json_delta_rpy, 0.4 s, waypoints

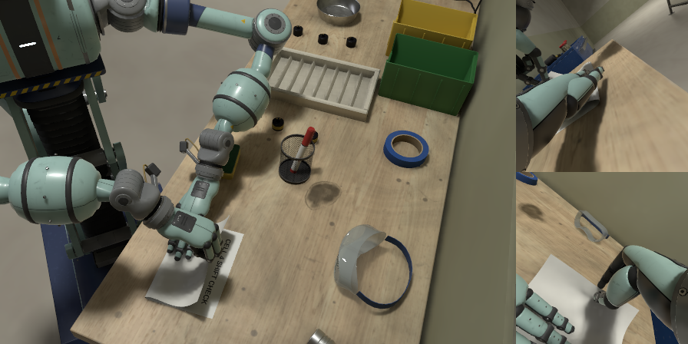R 607 218 974, 11 13 -98, 62 76 17, 1, tips 15 35 124, 16 58 125, 6 44 73, -10 41 66. L 478 220 867, 19 -14 -97, -73 64 -24, 30, tips 56 -104 74, 27 -143 96, 4 -154 101, -17 -145 98. Camera 1098 95 1830, -58 27 -77, 40 92 2

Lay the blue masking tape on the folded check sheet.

{"right": {"position": {"x": -9.6, "y": -16.9, "z": 45.9}, "rotation": {"roll": 0.1, "pitch": 0.0, "yaw": 0.0}, "grip": 0.09, "thumb": {"thumb_x": 0.0, "thumb_y": -4.5, "thumb_z": 0.3}, "index": {"index_x": -0.7, "index_y": 4.5, "index_z": 0.4}, "middle": {"middle_x": 0.0, "middle_y": -0.1, "middle_z": 0.7}, "ring": {"ring_x": 0.0, "ring_y": 0.1, "ring_z": -0.2}}, "left": {"position": {"x": -0.4, "y": 0.9, "z": 14.1}, "rotation": {"roll": 0.1, "pitch": 0.0, "yaw": 0.0}, "thumb": {"thumb_x": 0.6, "thumb_y": 0.0, "thumb_z": 0.7}, "index": {"index_x": 0.0, "index_y": 0.1, "index_z": -0.2}, "middle": {"middle_x": 0.0, "middle_y": -1.4, "middle_z": -1.3}, "ring": {"ring_x": 0.0, "ring_y": -0.1, "ring_z": 0.2}}}
